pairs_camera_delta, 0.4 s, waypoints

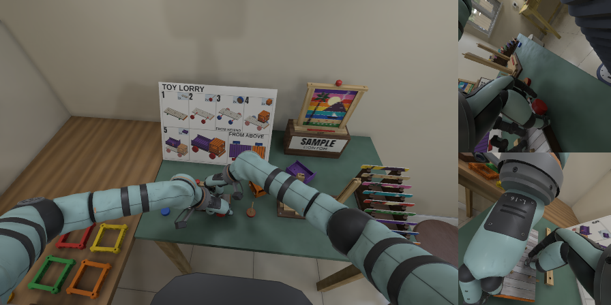R -54 150 716, -7 77 63, -93 -28 23, 0, tips 13 31 104, 14 47 106, 5 37 62. L -28 200 696, 1 48 88, -100 -3 3, 29, tips 13 -10 105, 13 -68 106, 6 -36 60. Base. Head 6 49. Camera 685, 0 -64 -77

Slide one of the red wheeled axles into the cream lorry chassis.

R: position x=+0 y=+1 z=+0 rotation rx=+0.0 ry=+0.0 rz=-0.1 grip=+1 thumb thumb_x=-1 thumb_y=-1 thumb_z=+1 index index_x=+0 index_y=-1 index_z=+0 middle middle_x=+0 middle_y=+0 middle_z=+0 | L: position x=+0 y=-2 z=-2 grip=+1 thumb thumb_x=+0 thumb_y=+1 thumb_z=+0 index index_x=+0 index_y=+0 index_z=+0 middle middle_x=+0 middle_y=+0 middle_z=+3 | base forward=+0 left=+0 turn_left=+0.0 | head pan=+0.1 tilt=+0.0
